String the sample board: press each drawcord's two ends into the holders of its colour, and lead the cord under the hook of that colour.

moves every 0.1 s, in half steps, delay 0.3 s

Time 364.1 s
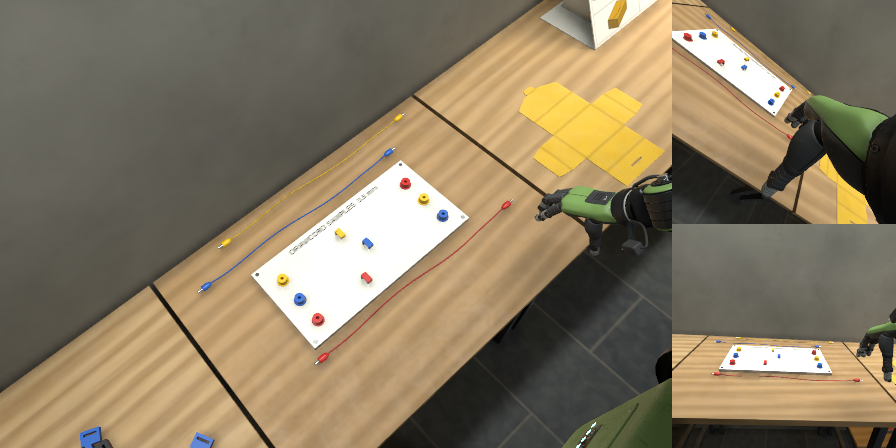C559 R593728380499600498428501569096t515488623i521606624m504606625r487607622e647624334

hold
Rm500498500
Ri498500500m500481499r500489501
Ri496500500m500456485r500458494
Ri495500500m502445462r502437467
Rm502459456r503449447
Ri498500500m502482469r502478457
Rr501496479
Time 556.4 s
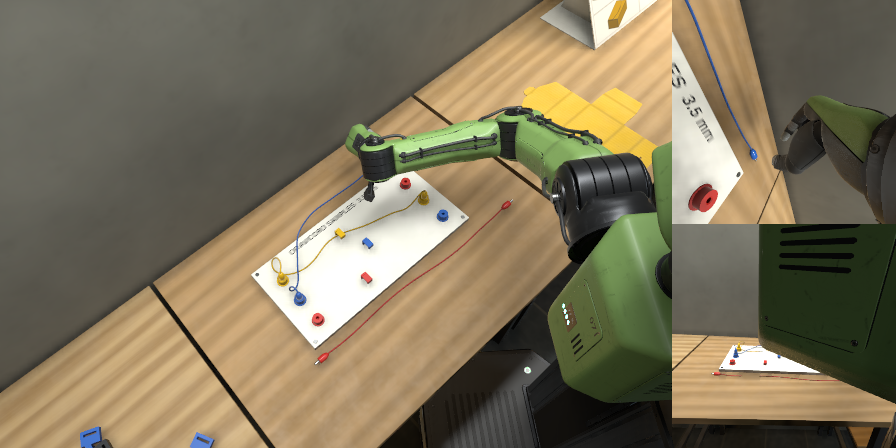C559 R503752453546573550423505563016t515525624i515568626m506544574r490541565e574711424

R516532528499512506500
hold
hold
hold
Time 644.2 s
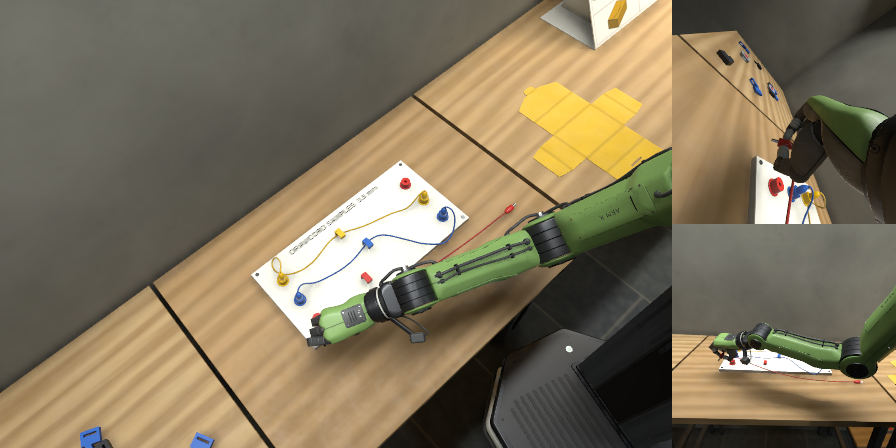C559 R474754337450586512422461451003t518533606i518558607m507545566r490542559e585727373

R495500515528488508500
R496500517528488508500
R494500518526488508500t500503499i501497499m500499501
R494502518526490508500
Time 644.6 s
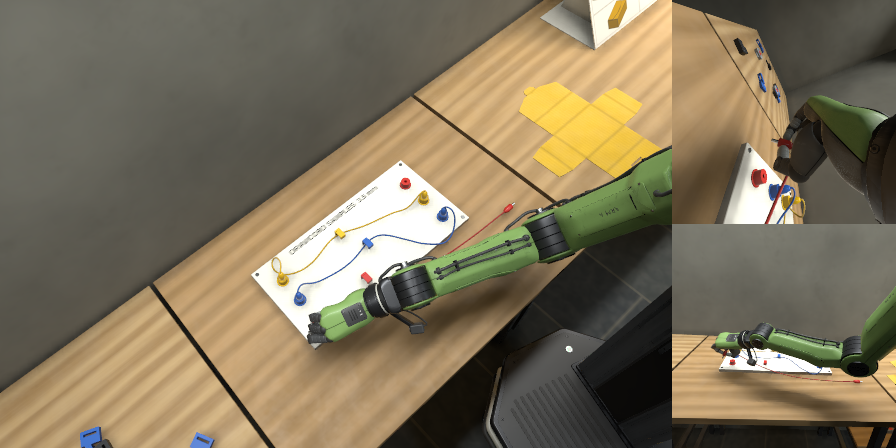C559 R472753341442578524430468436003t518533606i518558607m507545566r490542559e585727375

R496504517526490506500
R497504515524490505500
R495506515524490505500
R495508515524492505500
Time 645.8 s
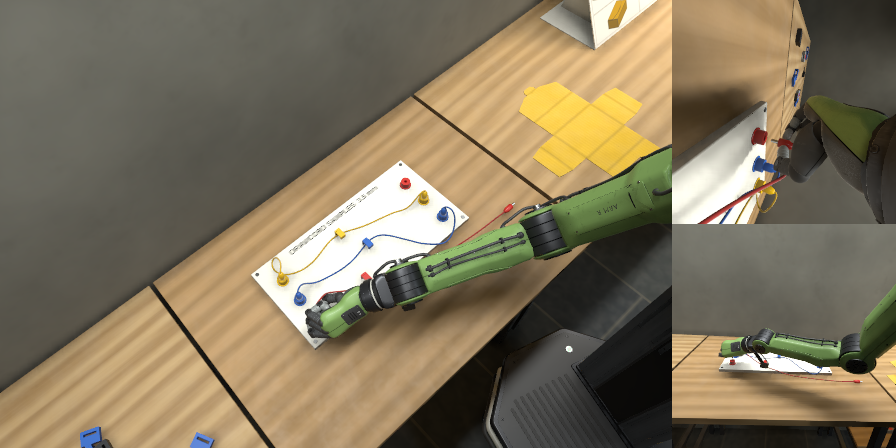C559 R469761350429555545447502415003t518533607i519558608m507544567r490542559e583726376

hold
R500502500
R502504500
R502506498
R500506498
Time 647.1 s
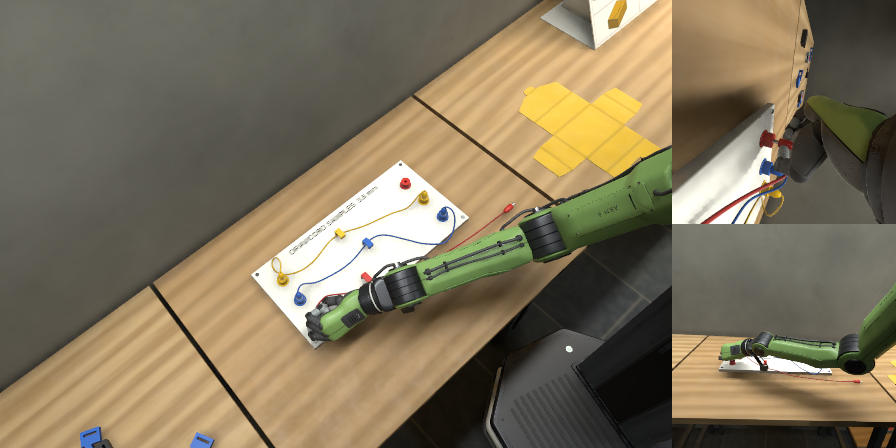C559 R469763350430555545448503415003t517533606i519558608m507544567r490542559e583726375

Rt501505498m500501498r500500499
Rt501506497i501494497m500501498r500501498
R500504500i501493497m500500498
R500506500t501506497m500500498r500501498
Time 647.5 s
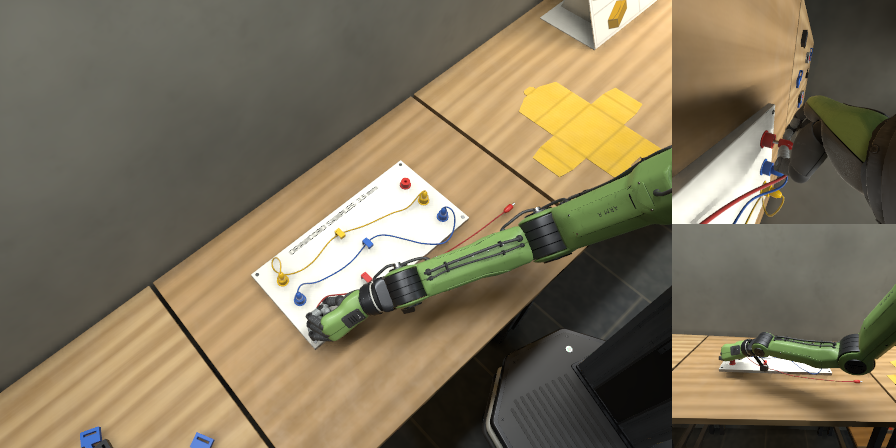C559 R469763350430555545448503415002t517534606i518558608m507544566r490542559e583726375

R500506502
R500508502
hold
hold
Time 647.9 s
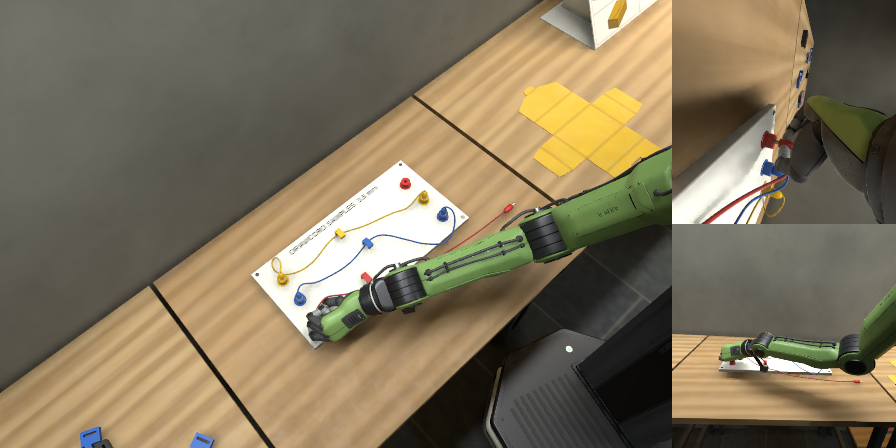C559 R469763350430555545448503415002t517534606i518557608m507545564r490543556e583726375

R500506502
hold
hold
Rt502507497i502492496
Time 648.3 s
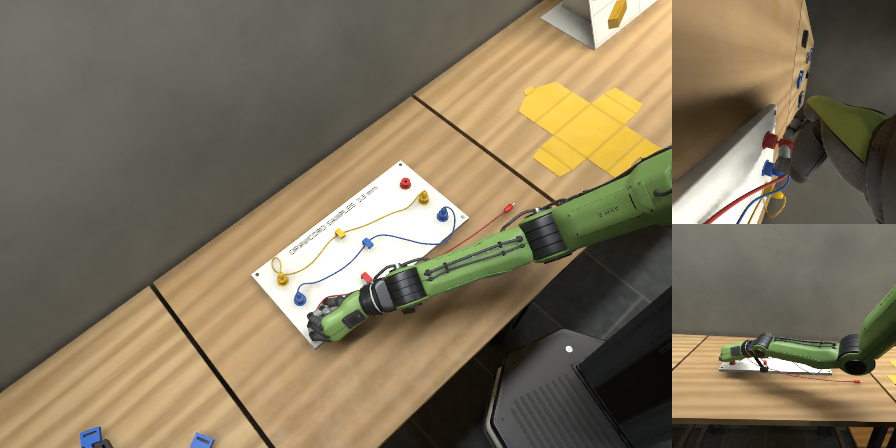C559 R469764350429555545448502415002t517534606i518558608m507545563r490543556e583726375

R500506502t502512495i503488493
R500508502t502512494i503487493
R501512504
R503512503t503512494
R500510502
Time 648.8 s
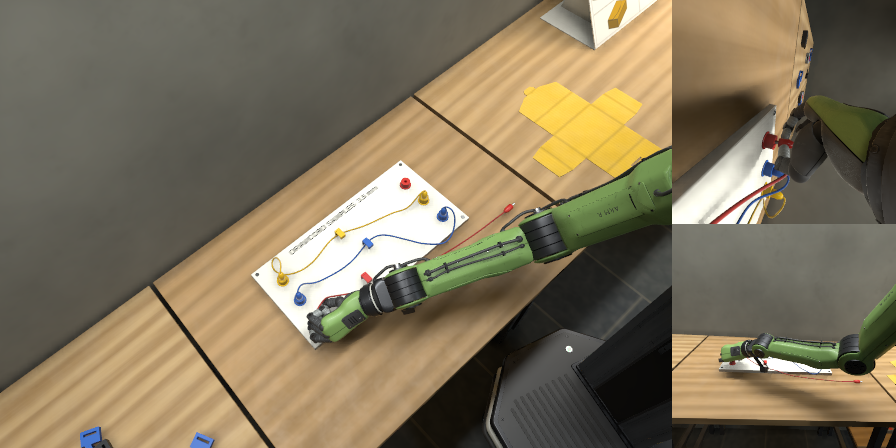C559 R469764350429555545448502415002t516535606i524558609m507545563r490543556e583726374

R500512502502500500500
R501514504
R501514504
R501514504
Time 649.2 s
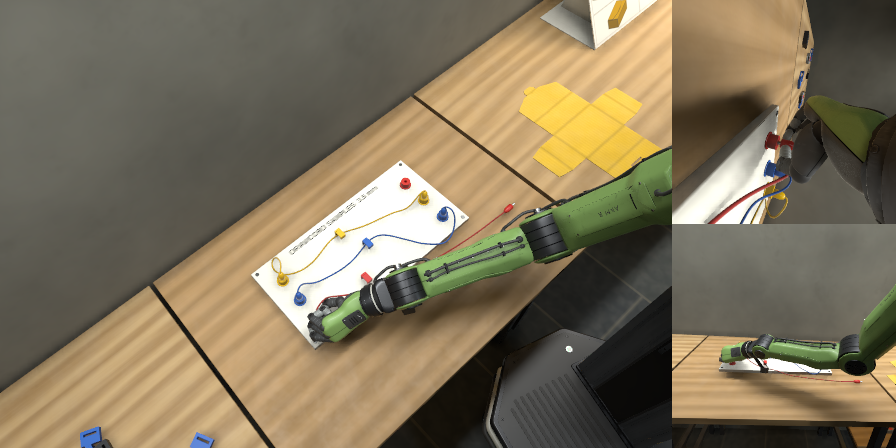C559 R469765350429555544448502415001t515535605i518558609m507545563r490543556e583726374

hold
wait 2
R499514506
hold
hold
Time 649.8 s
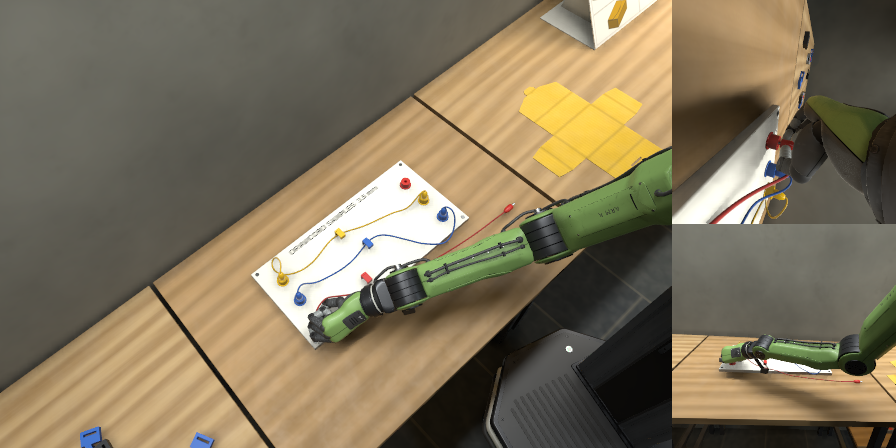C559 R469765350429554544448502414001t515535605i518558609m507545563r490543556e583726374

R499512506
R499512506
hold
hold
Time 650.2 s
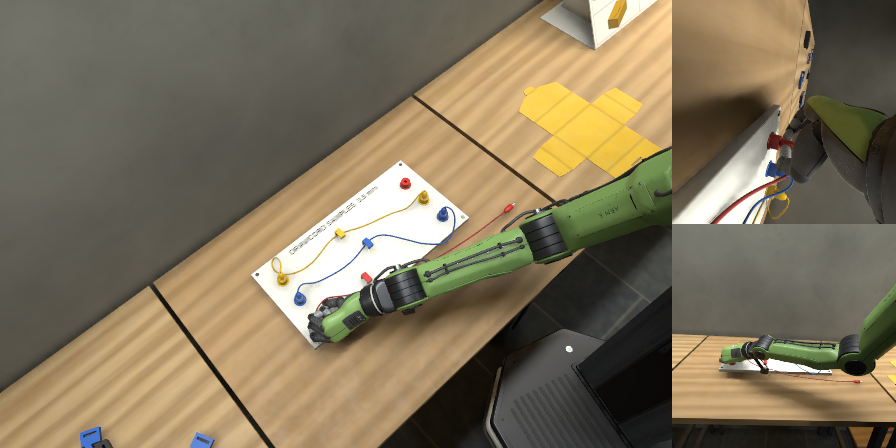C559 R469766350429555544448502414001t515535605i518558609m507545563r490543556e583726374

R499512506
R499514506
R499516506
R499518506
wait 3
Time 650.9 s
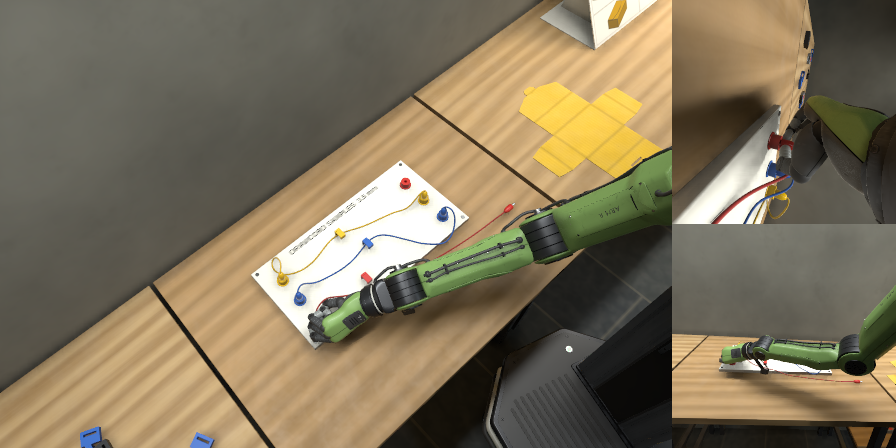C559 R469766350429554544448502414001t516535605i518558608m507545563r490543556e583726374

R499510504
R498504502
R497500503t503508496i502491494m500500502r500499502
R497498503t502501500i500499498m500500506r500499505
R496494501t501496502i499505499m499501508r500497509
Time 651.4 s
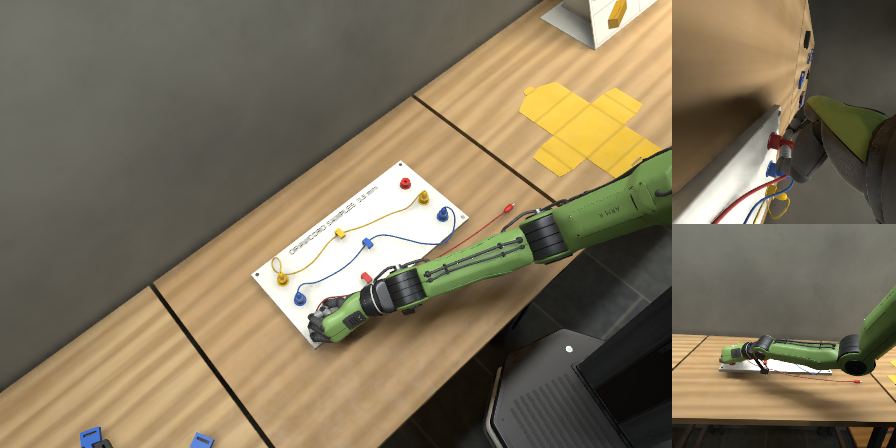C559 R469766350429555545448502414002t516535605i518558609m507545563r490543556e583726374

R496492501t501495503i499506500m499499508
Rt501495502i499506500m500499504r500499505
Rt501498500i500502500m500499503
Rt500502499i500499500
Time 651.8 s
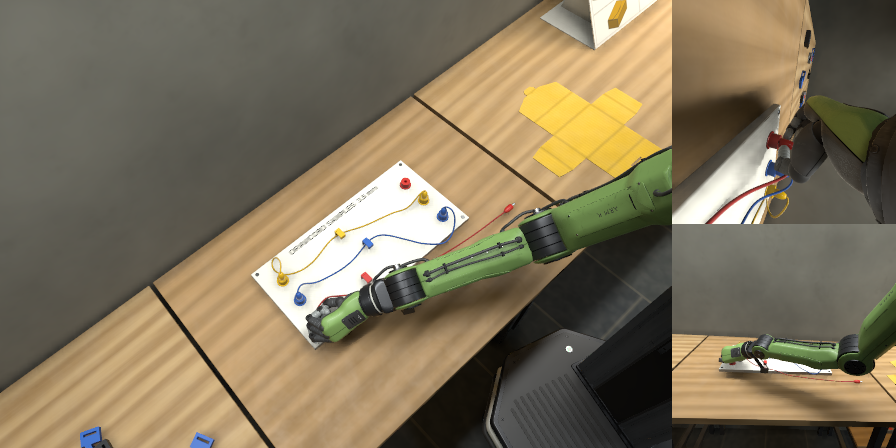C559 R469765350430555545448503415005t517533606i518561608m506545570r490541563e583726374

Rt500506498i501496499m500500501r500500499
Rt500502499i500498500r500500501
Rt500504498i500497498m500500499r500500499
Rt501506497i501494497m500500497r500500497
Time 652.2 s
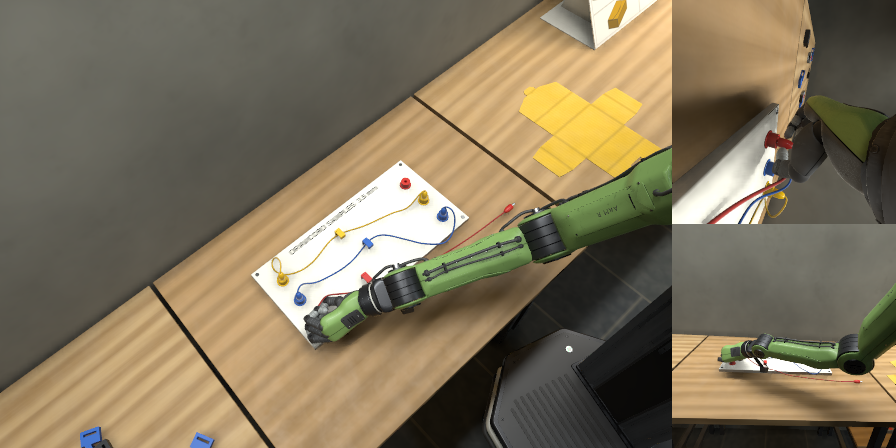C559 R469765350429555545448503415008t518531607i518564608m506543574r490540566e583726374

Rt501510495i502491495r500500497
Ri501492497m500500497r500500497
Rt500505498i500496499m500500497r500500497
Rt500504499i500497500m500500497
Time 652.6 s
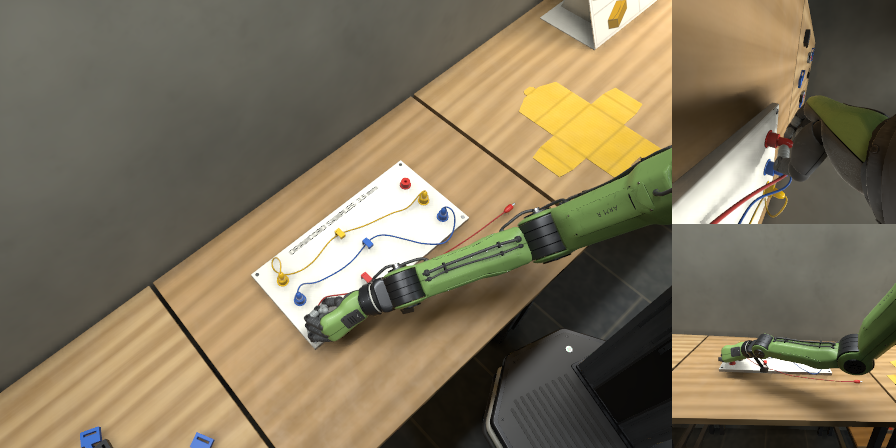C559 R469765350429555545448503415002t518535605i518560606m506543572r490540564e583726374

R500502500m500500497r500500497
R500504500i501496499m500500497r500501497
R500506500t501505498m500500497
R500508502t501507497i501494498m500500497r500501498
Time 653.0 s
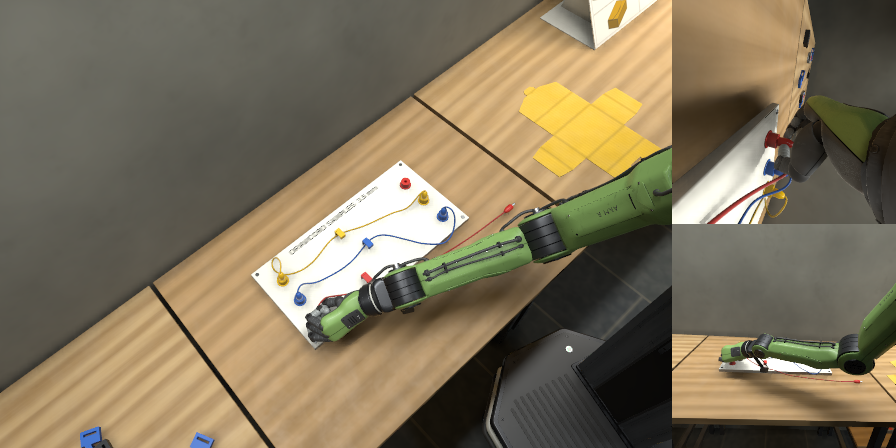C559 R469765350429555545448503415002t518535606i518559607m506543568r490540561e583726374

R500510502t501508496i501493497m500501498r500501498
R500510502t501509496i501492496m500501498
R500510502t502510495i502491495r500501499
Rt502511495i502490495m500501499r500501499
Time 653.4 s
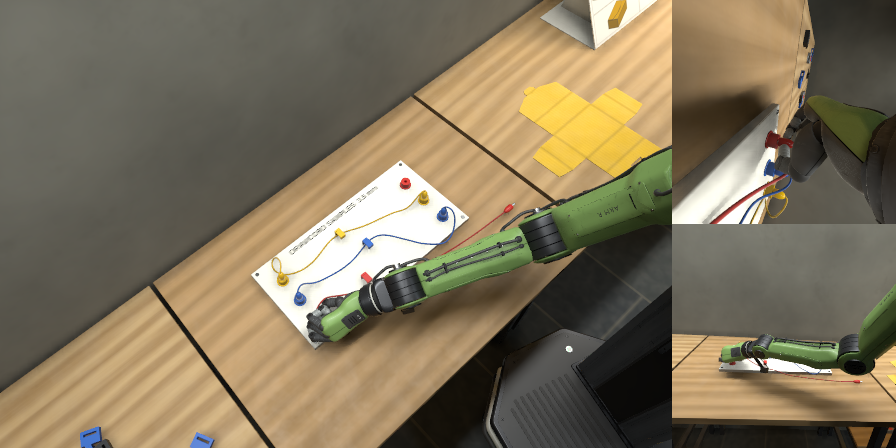C559 R469765350429555545448503415001t517535606i518559607m506544564r490542557e583726374

Rt502512494
hold
hold
hold
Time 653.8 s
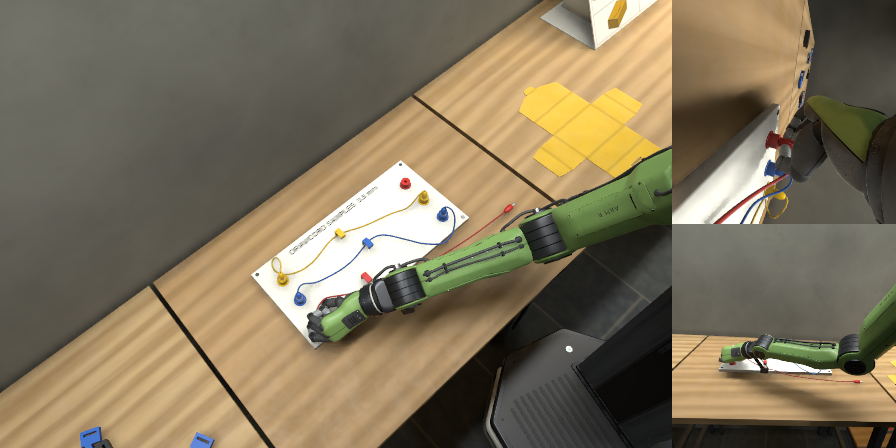C559 R469765350429554545448503414001t516536605i519559607m506545563r490543556e583726374

R501512504
hold
hold
R501512506
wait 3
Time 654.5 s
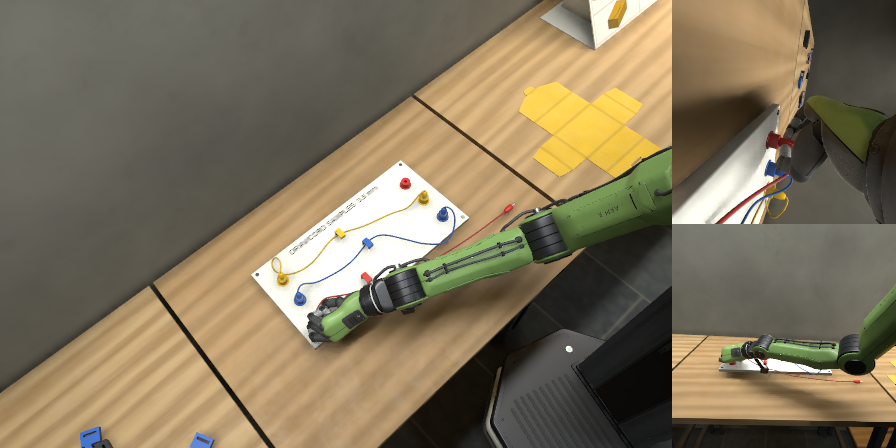C559 R469765350429554545448502414001t516536605i518559607m506545563r490543555e583726374

R501514506
R502514508
hold
hold
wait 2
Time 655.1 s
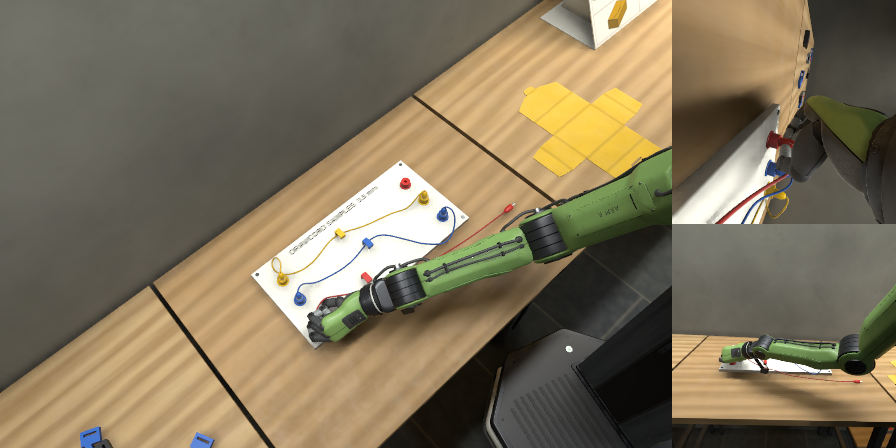C559 R469765350429554544448502414001t516536605i518559607m506545563r490543555e583726374

R502514508
R502514510
hold
R502514510
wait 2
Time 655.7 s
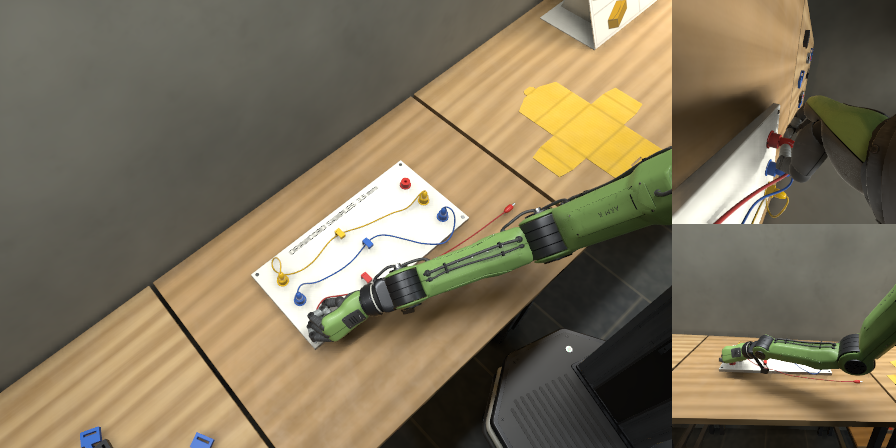C559 R469765350429554544448502414001t516536605i518559607m506545563r490543555e583726375

hold
R502510508t503510495
R501506506t503509496i502490496
R499502504t502508496i502491496
R498498502
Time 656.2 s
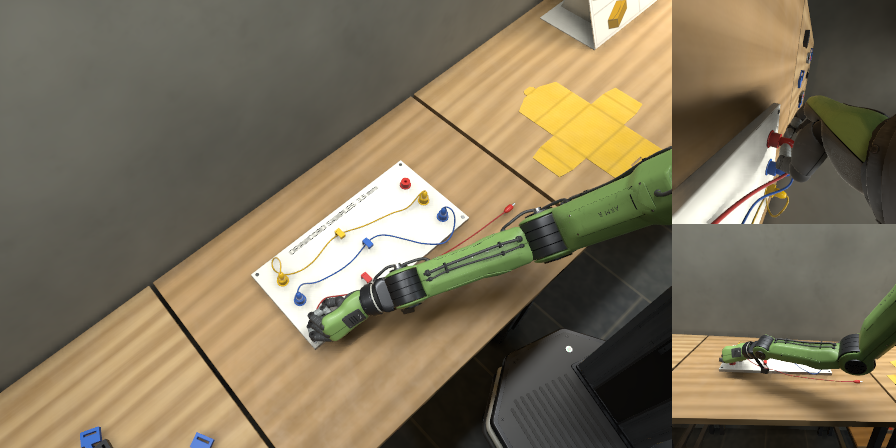C559 R469765351429554544448502415001t516537605i518560607m506545563r490543555e583726375

R500496500t501507497i501492496
R500494500500500500500
hold
hold
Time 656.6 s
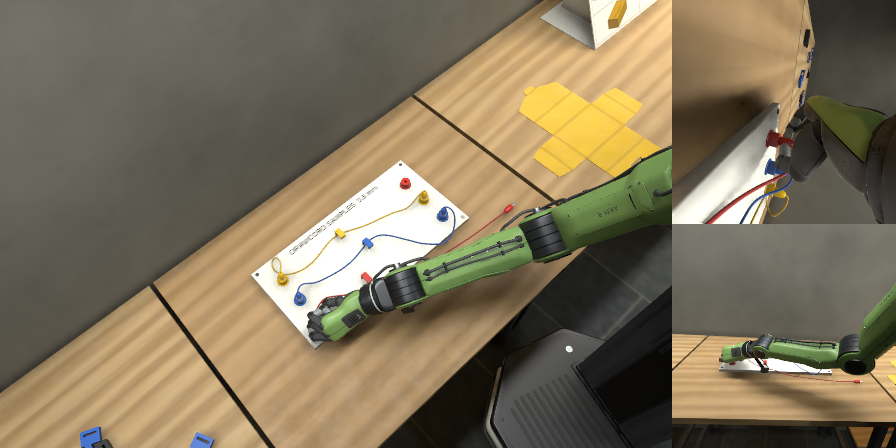C559 R469765351430555545448503415001t518536605i519560607m506545563r490543555e583726375

Ri501493497
hold
hold
R500500500t501511494i502489494
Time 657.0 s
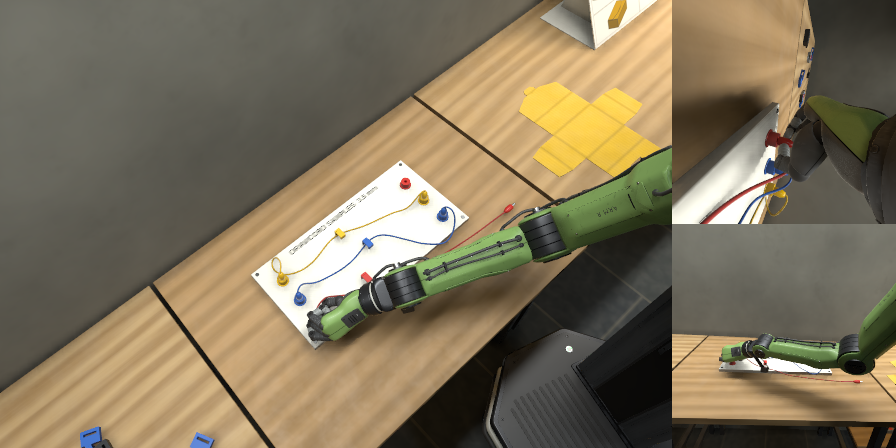C559 R469765351430555545448503415001t518536606i518559607m506545563r490543555e583726375

R502502502t501513493i503488493
R502506502i503487493
R503510503i502487493
R506518507
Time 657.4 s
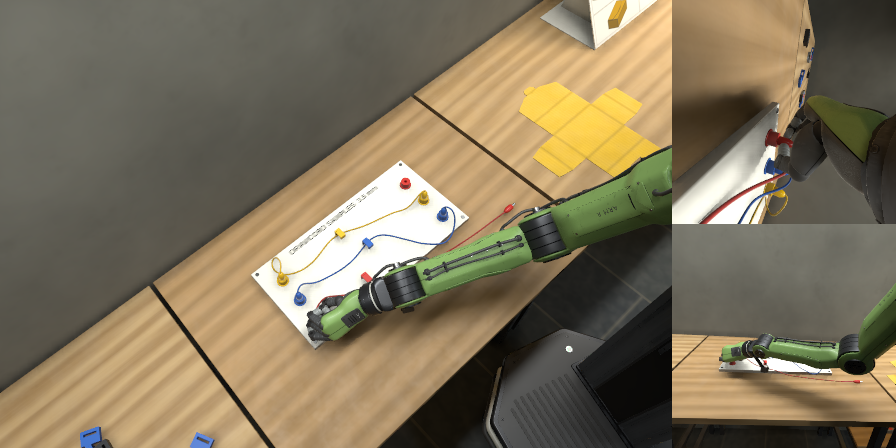C559 R469765351429555545448503415001t518536606i518559607m506545563r490543555e583726375

R508522508
R504518509
hold
R504516507
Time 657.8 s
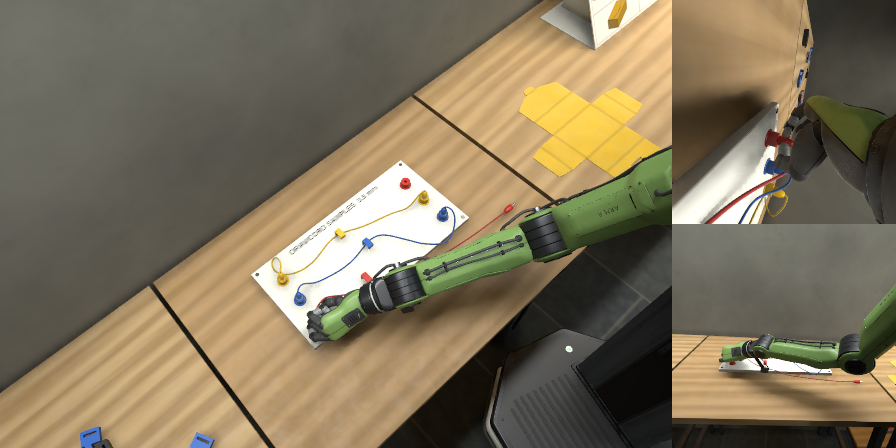C559 R469765351429554544448502415000t517537605i519560607m506545563r490543555e583726375

hold
hold
R502516508
hold
R499516506
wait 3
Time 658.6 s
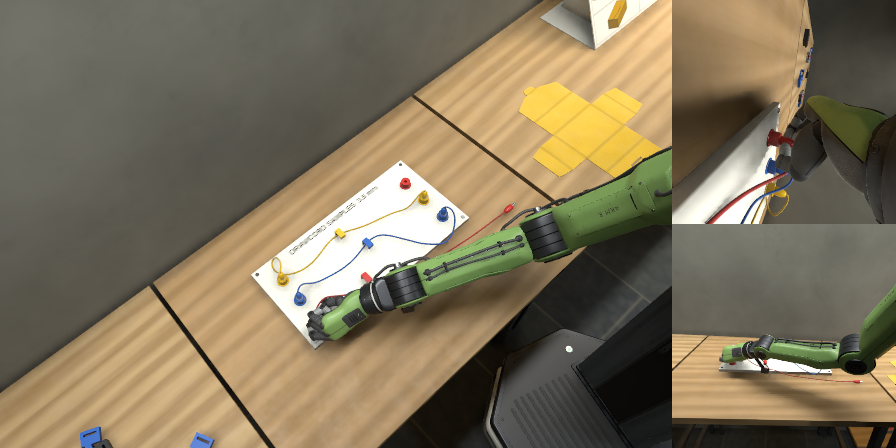C559 R469765351429554545448502415000t517537605i518560607m506545563r490543555e583726375

hold
R499514504
hold
R498508500
R498502498
R498500498t501507497i501491496m500499503r500499502
R500498498t500499500i500499499m500498507r500499505
R505498493t500492502i499506501m500499506r500498509
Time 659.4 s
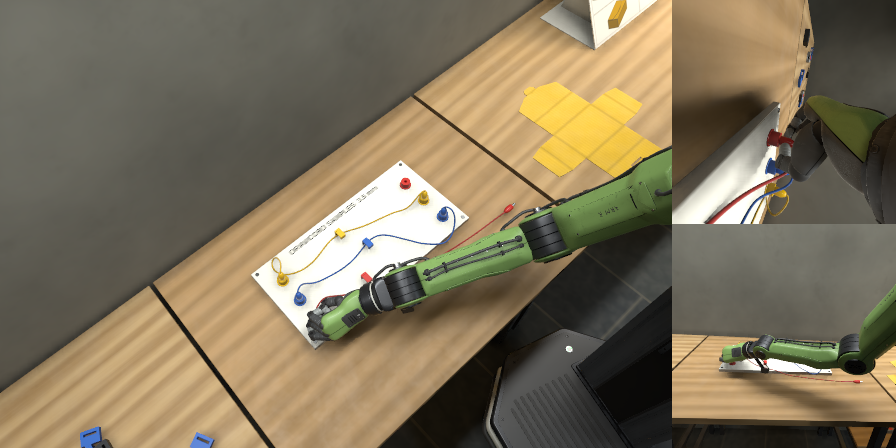C559 R469765351429554545448502415000t517537605i518560607m506545563r490543555e583726375

R510496488500498500500t500491502i499508501m500499508r500498508
R516494480500496500500t499491502m500500505r500499505
R519496475t500496500i500503500m500500504
R521490473500496500500t500499499r500500501
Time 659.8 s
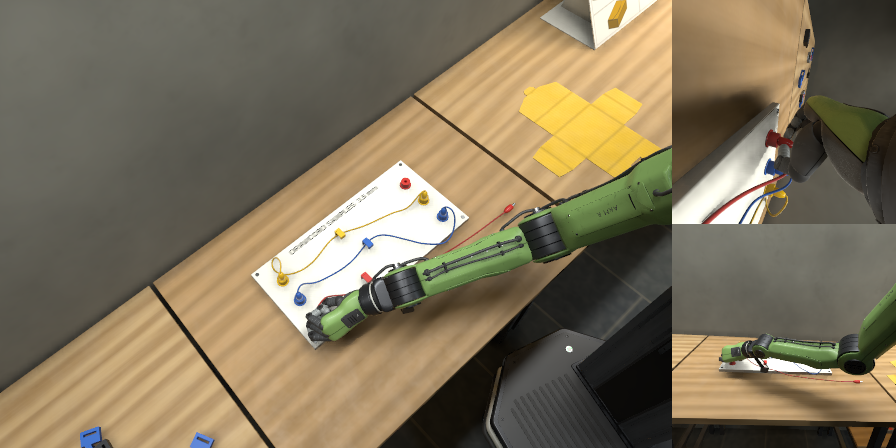C559 R469764350429555545448503415006t518532606i518562607m506544569r490541562e583726375

R519486473500496500500t500501499i500499500
R511490485
hold
hold
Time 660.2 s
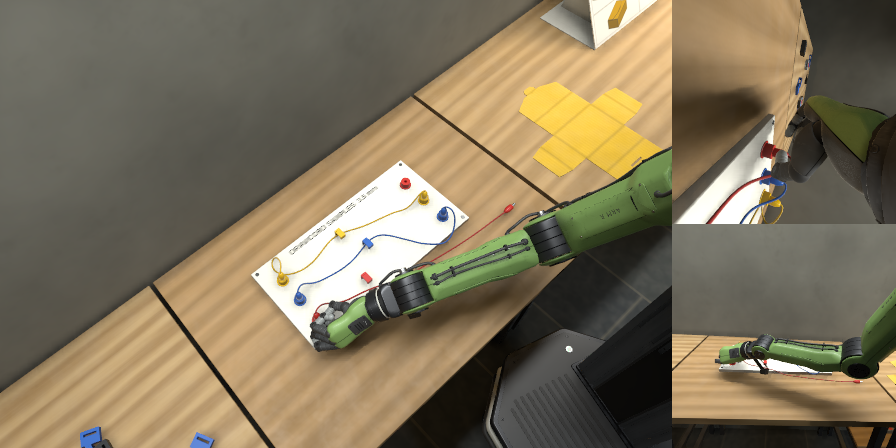C559 R472763345428555543451503413014t518526607i517567608m506543574r490540566e586727374

hold
R521488493498500498500
R542476488493500497500t500501500
R554472494491502496500
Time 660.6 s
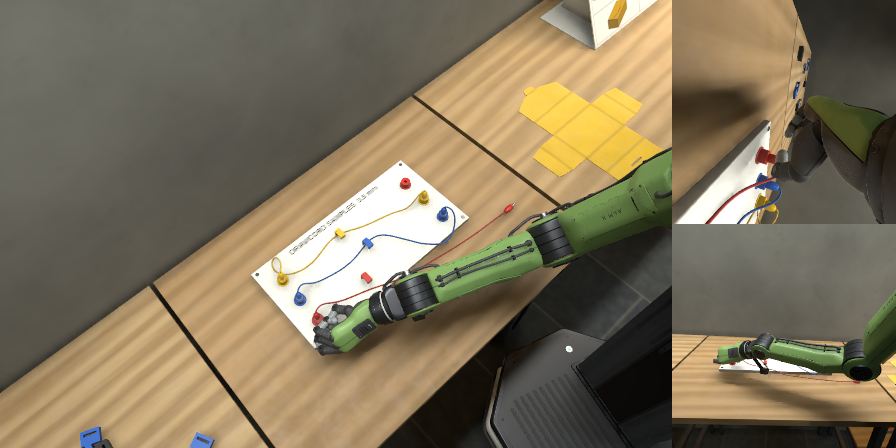C559 R474761343428555542451503413013t517527606i517566608m506543574r490540566e587728373

R558474503490504494500
R560480513490508490500
R562486521489512486500
R564492529488516482500
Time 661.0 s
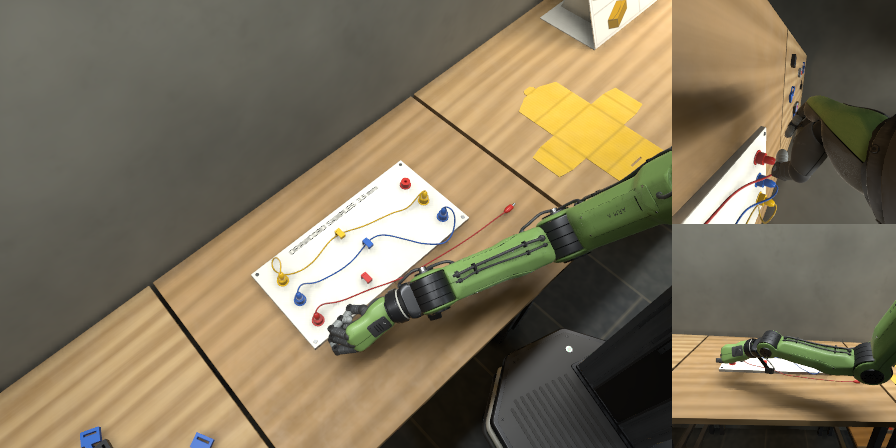C559 R485756342430560539450499413013t517528607i517566608m506543574r490540566e595730378

R564496537488518482500
R563500543488522482500
R564504547489524480500
R562506548489526480500
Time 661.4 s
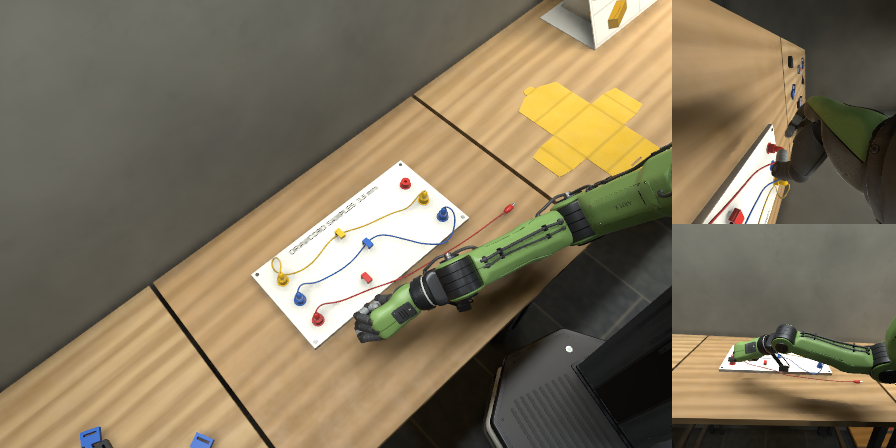C559 R499754348442571540441498419012t517528607i517566608m506543574r490540566e603728388

R562506548490528482500
R562506550492530481500
R565506551494530481500
R567506551494532483500
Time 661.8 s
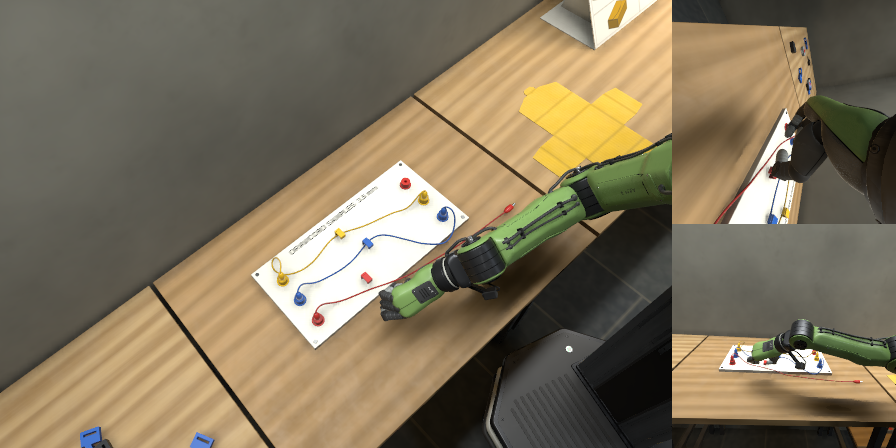C559 R511756358459581543428500430012t517528607i517566608m506543574r490540566e607725398

R567506551495534485500i500499500
R565506551497534486500t500501500
R562508550497536488500
R560506546497536488500
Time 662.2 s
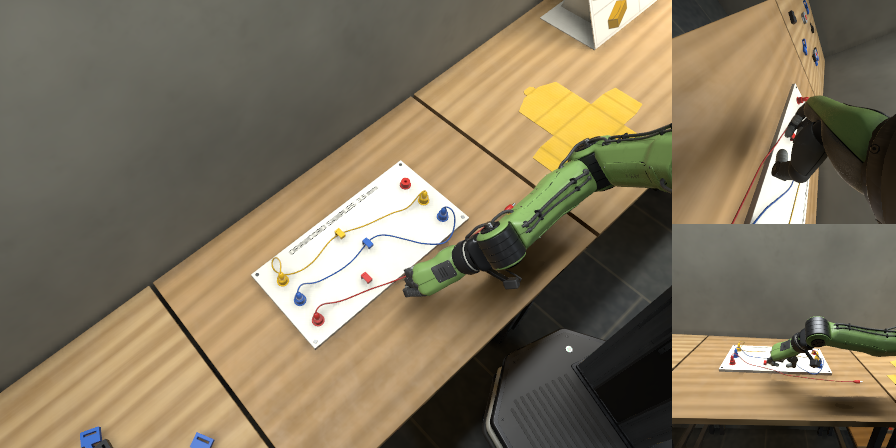C559 R526757369480587545414507449012t517528607i517566608m506543574r490540566e612718409

R557506545498536490500
R555506543498538492500
R553506543501538494500
R551506546503536495500
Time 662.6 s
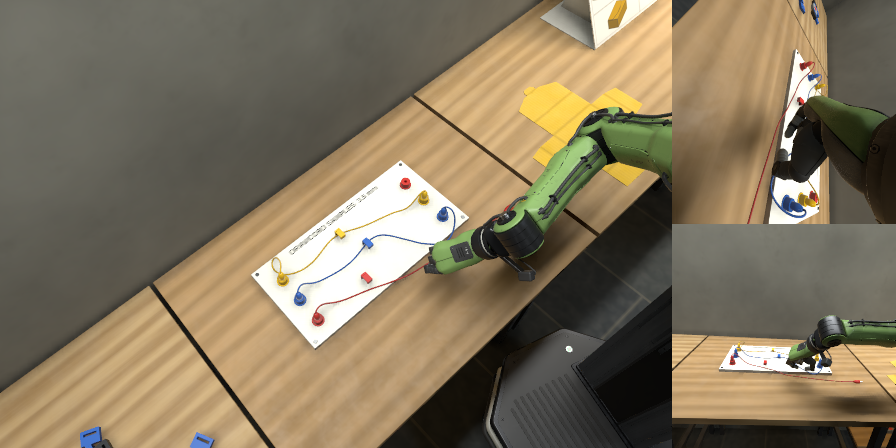C559 R540759380500589545405514473011t517528607i517566608m506543574r490540566e615709420

R552508548503536497500
R548510549504536499500
R546510549504534501500
R544508548506534501500
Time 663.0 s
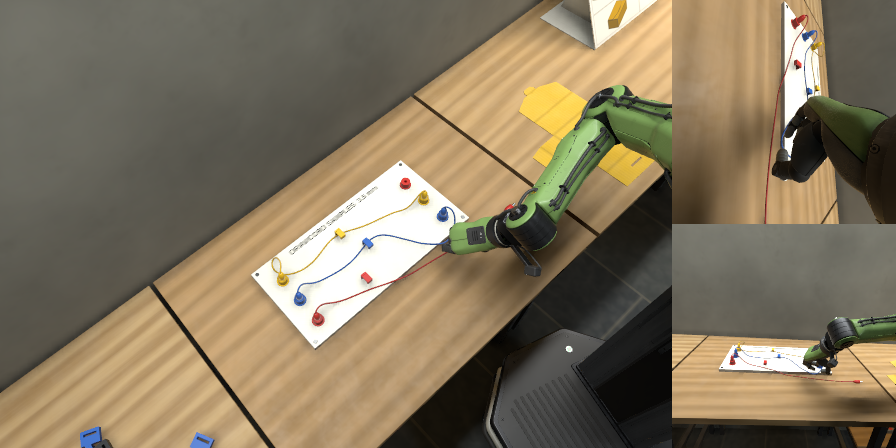C559 R552760391516589543402518500011t517528607i517566608m506543574r490540566e617702426

R540508548507532503500
R535508545507532505500
R532508544507530505500
R532508540507528505500
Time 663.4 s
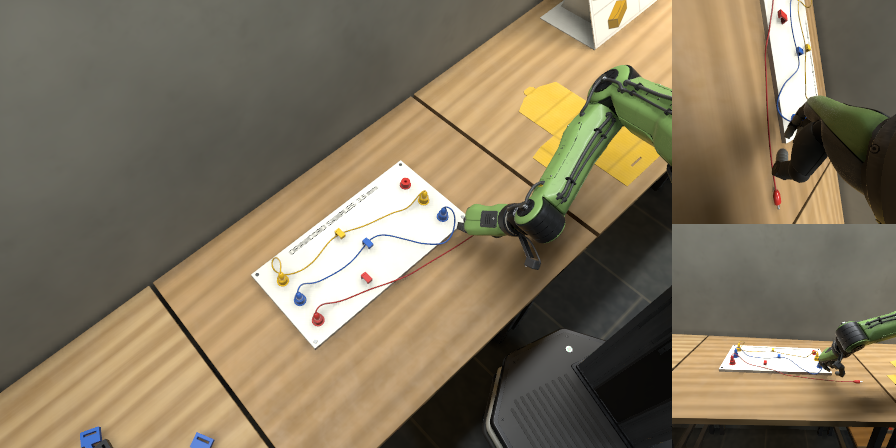C559 R564762403527588540406516529011t517528607i517566608m506543574r490540566e619693432

R527508539508526506500
R525508539508526506500
R523508538508524506500
R520506534508522508500
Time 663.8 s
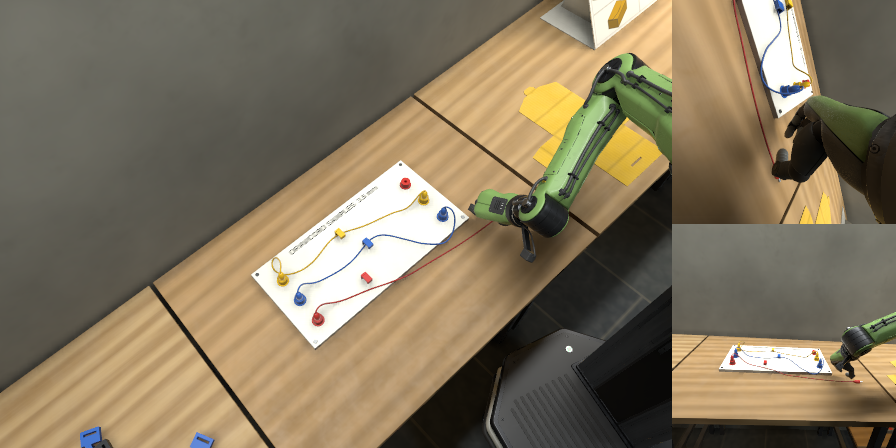C559 R571764413532587538414510550011t517528607i517566608m506543574r490540566e620689434

R519504531506518509500
R512502518505512505500
R503500505
R500500500
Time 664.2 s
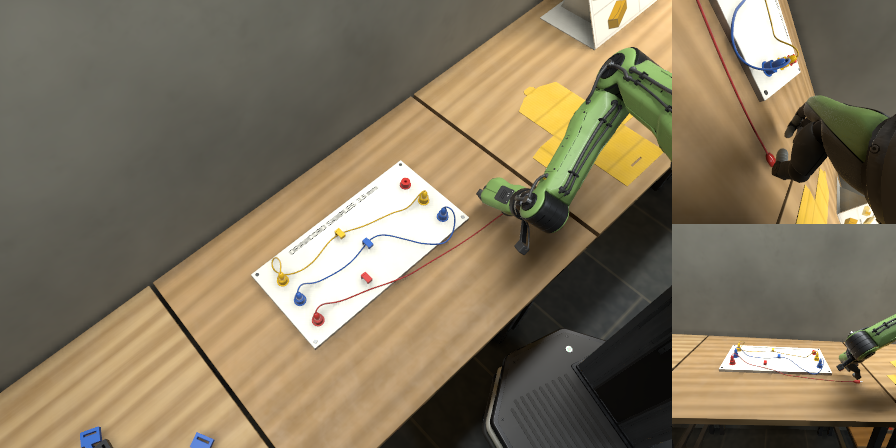C559 R576765421533587536423502564011t517528607i517566608m506543574r490540566e621687435

hold
hold
hold
R500500498
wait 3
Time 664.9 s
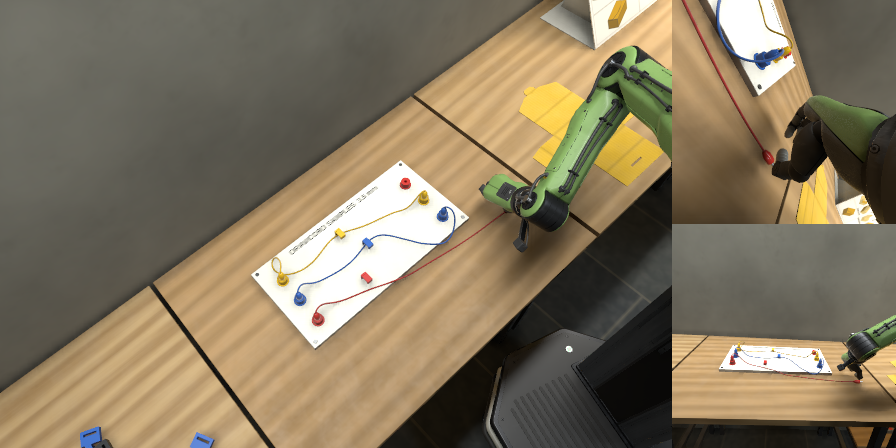C559 R576766421533587537424501565011t517528607i517566608m506543574r490540566e621687435

R508500498500504502500
R514500499500510502500
R516498500503514503500
R516498500503514503500
R518500500502512502500
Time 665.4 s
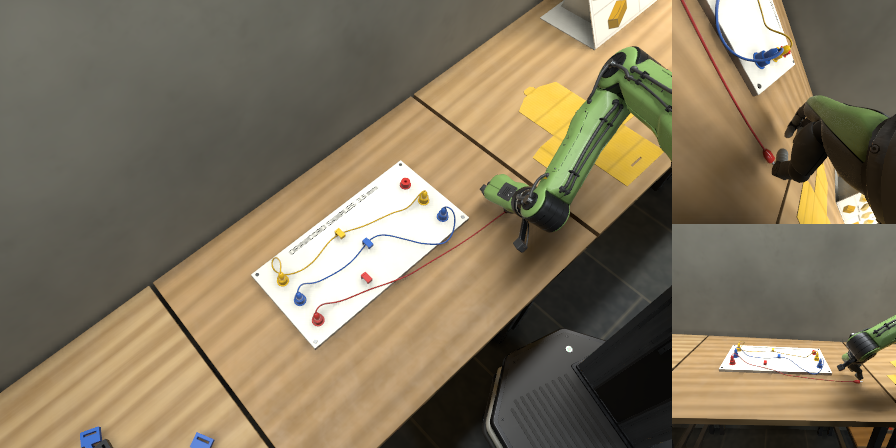C559 R578766421534587535427501568011t517528607i517566608m506543574r490540566e622688435

R516500500502512502500
hold
hold
hold
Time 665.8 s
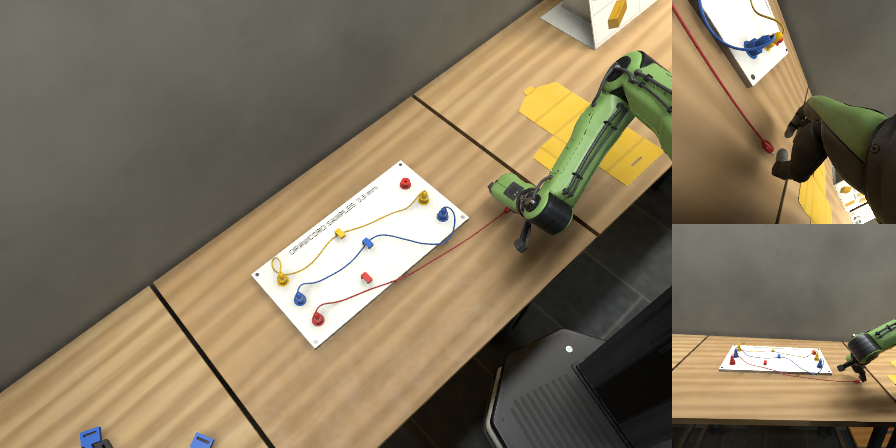C559 R581765421535587534433498574011t517528607i517566608m506543574r490540566e624689434

R502504500e500506500
R502516500e500518500
R500528500e500532500
R500532498e500536500
R500524498e500528500
